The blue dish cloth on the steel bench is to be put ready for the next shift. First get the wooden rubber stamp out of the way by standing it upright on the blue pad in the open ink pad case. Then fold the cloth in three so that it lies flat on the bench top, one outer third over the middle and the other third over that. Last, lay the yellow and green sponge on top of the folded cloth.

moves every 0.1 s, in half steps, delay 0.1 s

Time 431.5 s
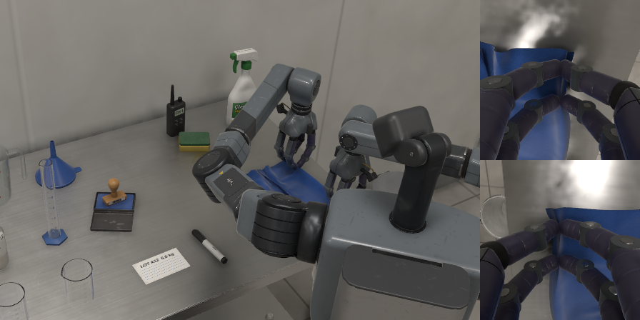C537 R596823635498600499421497439000t522491677i522509677m478507677r478490677e683747569 L563822678498600498579503561000t522505676i522494676m478492677r478510677e507770591

R503504500 L500504500
hold
hold
hold
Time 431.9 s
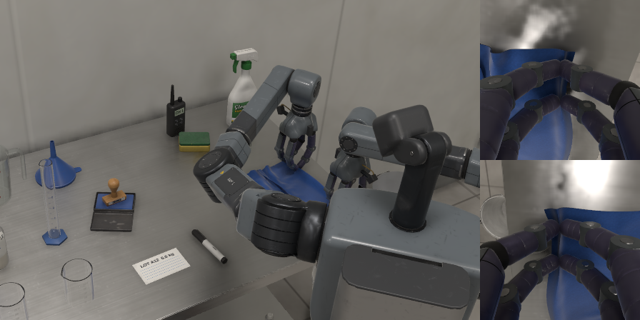C537 R596824635498600499421498439000t522491677i522509677m478507677r478490677e683748569 L563823678498600498579503561000t522505676i522494676m478492677r478510677e507771591

L500498500t500494497i500509495m500512494r500487494
L500496500t500503499i500499498m500502497r500497497
L500494500t500515500i500487500m500489499r500510499
L500492500t500519501i500482501m500484500r500515500
L500492500i500485501m500485501r500515501
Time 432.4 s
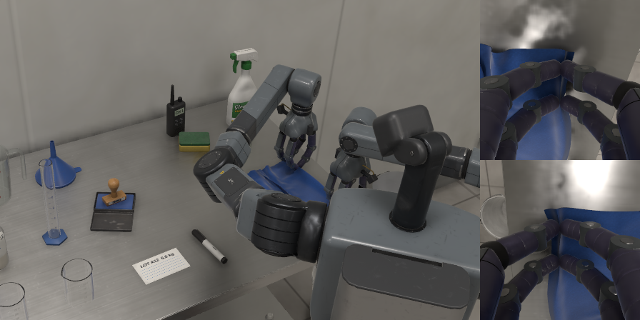C537 R596824635498600499421498439000t522491677i522509677m478507677r478490677e683748569 L563823678498600498579503561008t522515675i522487675m478487675r478514675e507770591

L500492500r500508500
Lm500497500
hold
hold
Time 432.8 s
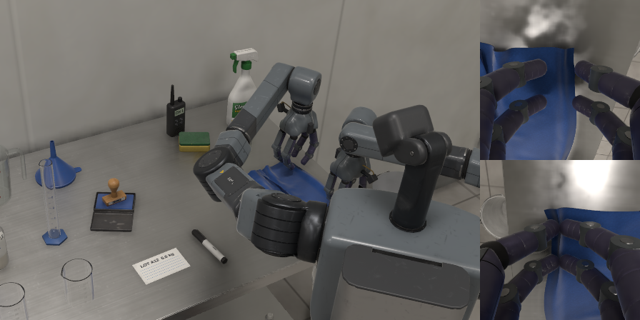C537 R596824635498600499421498439000t522491677i522509677m478507677r478490677e683748569 L563821679498600498579503561030t522525676i522476676m478475676r478525676e507770591

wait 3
L506502500
L511508500
L510512501
L504514501
L501512501
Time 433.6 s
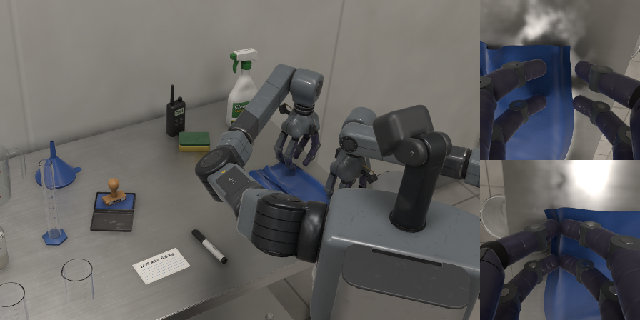C537 R596824635498600499421498439000t522491677i522509677m478507677r478490677e683748569 L565823679498600498579503561030t522525676i522476676m478475676r478525676e509771592

L501510499
hold
hold
L500500500
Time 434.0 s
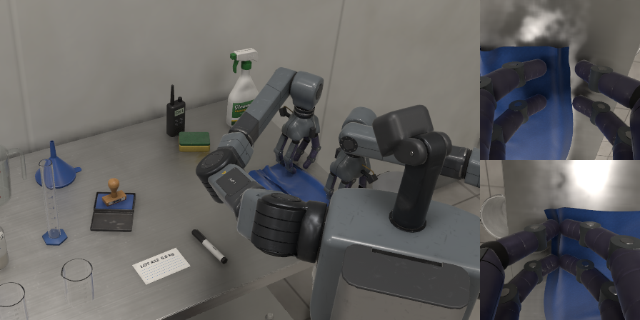C537 R596824635498600499421498439000t522491677i522509677m478507677r478490677e683748569 L565825679498600498579503561030t522525676i522476676m478475676r478525676e509771591

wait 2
L500502500
L500504500
L499506499
L499506499
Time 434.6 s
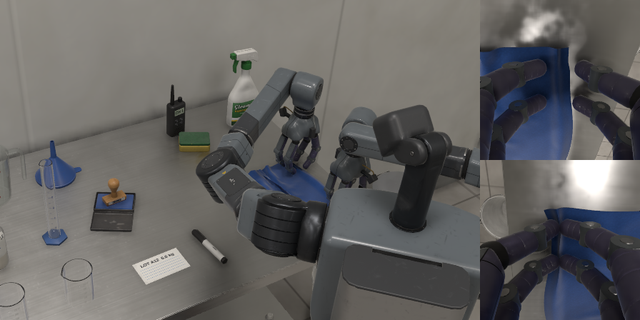C537 R596824635498600499421498439000t522491677i522509677m478507677r478490677e683748569 L565826679498600499579502561029t522524676i522476676m478475676r478525676e509771591

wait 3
L499508499
Lr500499500
hold
hold
Lt500495500i500505500m500505500r500496500
hold
